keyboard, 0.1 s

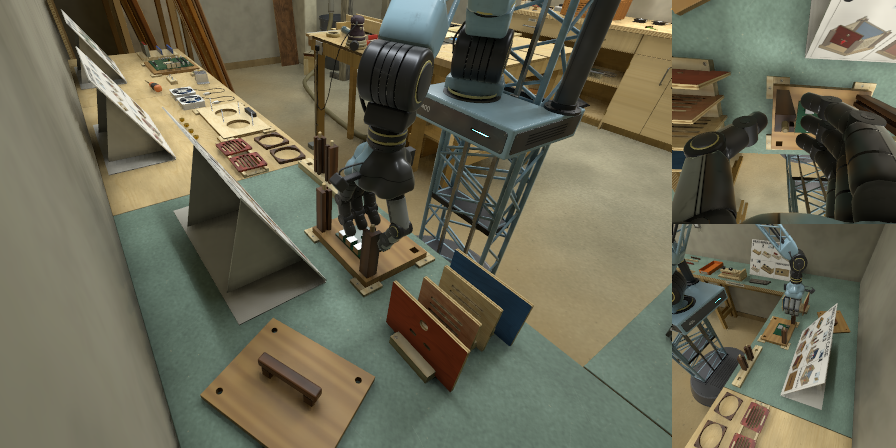R 80 418 520, -2 100 3, -57 -4 82, 43, tips 0 -34 176, 30 29 178, 0 32 178, -30 29 178. Base. Camera 554, 2 62 79, 100 -2 0

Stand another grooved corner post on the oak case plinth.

> r10 x4
